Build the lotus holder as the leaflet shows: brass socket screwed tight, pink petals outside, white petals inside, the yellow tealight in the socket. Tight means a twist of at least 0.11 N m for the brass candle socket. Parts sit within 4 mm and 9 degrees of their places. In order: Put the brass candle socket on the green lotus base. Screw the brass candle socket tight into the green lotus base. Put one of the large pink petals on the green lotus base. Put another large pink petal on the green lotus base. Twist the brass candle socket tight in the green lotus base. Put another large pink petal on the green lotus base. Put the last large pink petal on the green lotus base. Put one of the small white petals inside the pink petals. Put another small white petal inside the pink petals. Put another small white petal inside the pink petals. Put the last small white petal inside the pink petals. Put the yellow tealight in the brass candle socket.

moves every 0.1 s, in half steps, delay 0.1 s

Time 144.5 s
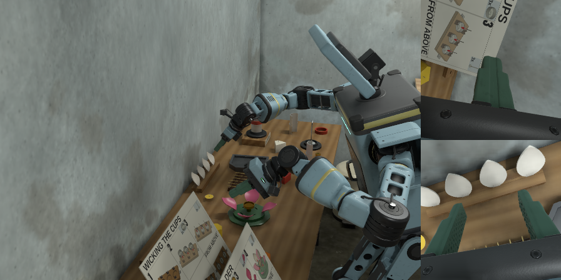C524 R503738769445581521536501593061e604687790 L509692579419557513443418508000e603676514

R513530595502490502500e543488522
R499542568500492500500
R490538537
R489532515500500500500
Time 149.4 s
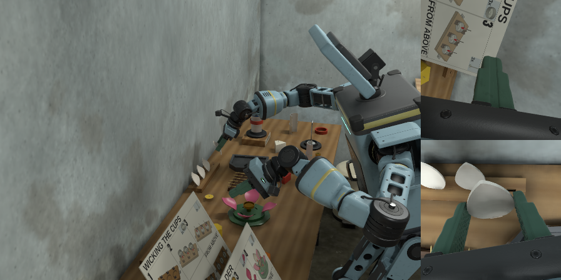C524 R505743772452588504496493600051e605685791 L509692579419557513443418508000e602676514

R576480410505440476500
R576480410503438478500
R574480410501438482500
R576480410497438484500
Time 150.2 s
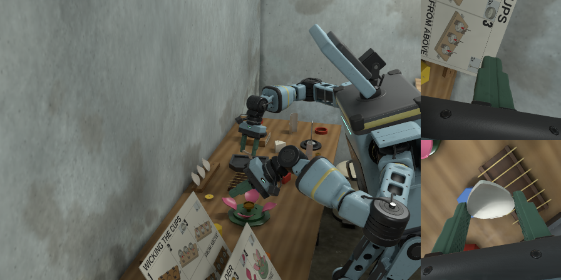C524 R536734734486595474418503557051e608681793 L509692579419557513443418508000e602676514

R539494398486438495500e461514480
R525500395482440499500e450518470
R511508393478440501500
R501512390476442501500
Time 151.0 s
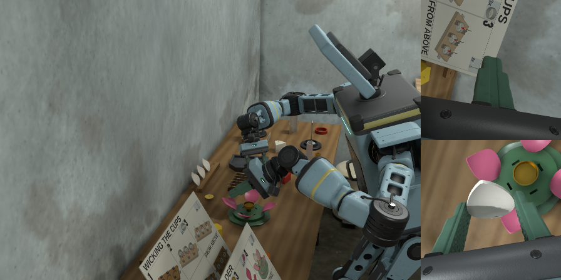C524 R541737687522582448405506469051e583693772 L509692579419557512443418508000e602676514

R494526422482458503500
R495536444486472503500e470524449
R499540472492486502500e489518473
R500534494
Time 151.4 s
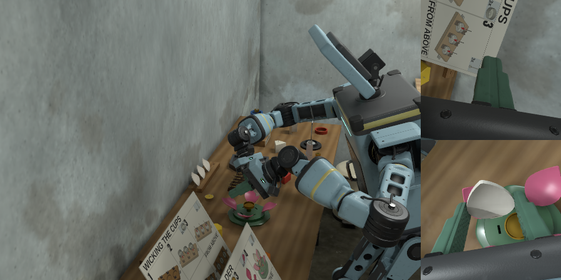C524 R541745675534577446415500447051e576699761 L509692579419557513444418508000e602676514

R500518500
hold
hold
hold
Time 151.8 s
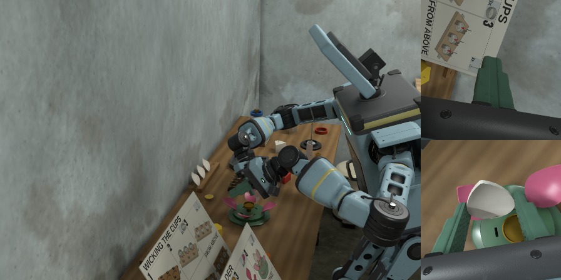C524 R541747674533577446415500448051e576700760 L509692579419557513443418508000e603676514

R496500494
R489504485502500500500
R483514475
R480524469502500500500
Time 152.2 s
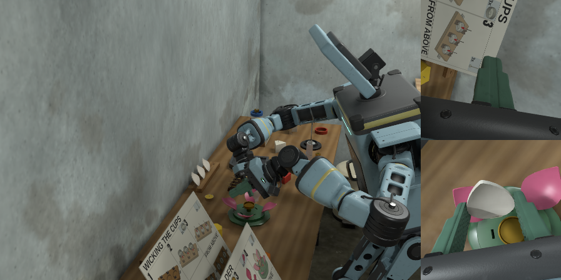C524 R538748672534578447415501447051e574701757 L509692579419557512443418508000e603676514

R487536479
R494542492
R498538500
R500526500
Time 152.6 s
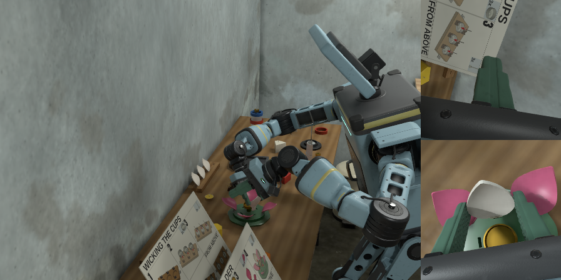C524 R537756669534578447415501447051e573704752 L509692579419557513443418508000e602676514

R500514500
hold
hold
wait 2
R500500498502502498500
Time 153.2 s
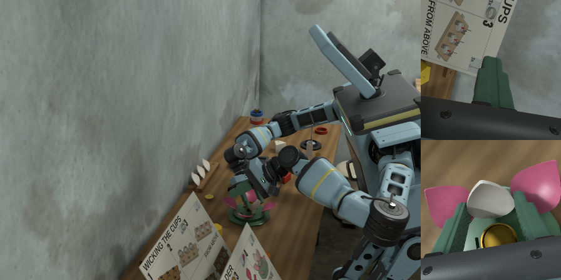C524 R537758669534578447415501447051e573705752 L509692579419557513443418508000e602676514

R502502498
R502504498
R500506500
R500506500
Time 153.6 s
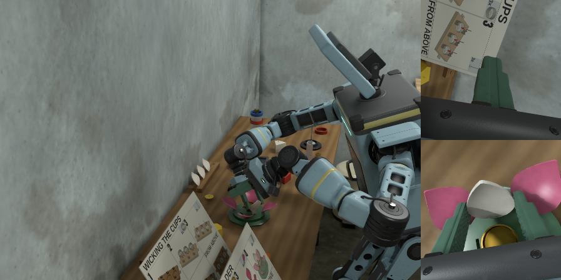C524 R537758668534578447414502448051e573705751 L509692579419557513443418508000e603676514

R500504500
R500504500
R500506500
R500508500
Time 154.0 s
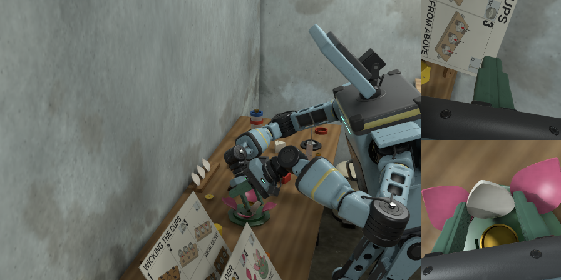C524 R537760668534578447414502448051e573706751 L509692579419557513443418508000e603676514

R500510500
R500512500
R500512500
R500512500
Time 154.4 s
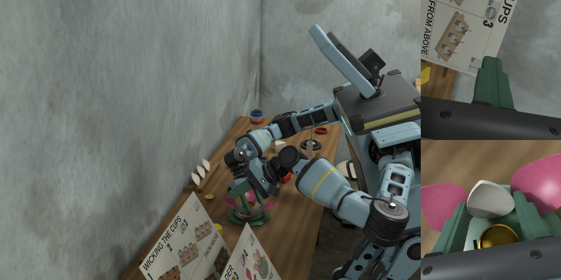C524 R537762668534578447415502448051e574707751 L509692579419557513443418508000e603676514

R500510500
R500508502
R500500500
hold
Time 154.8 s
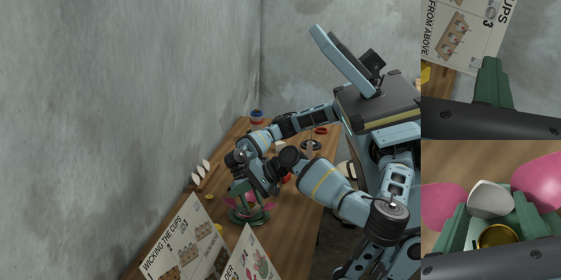C524 R537762668534578447414502448051e574707750 L509692579419557513443418508000e603676514

hold
hold
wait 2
R498500500500500500514
R498500500500500500506
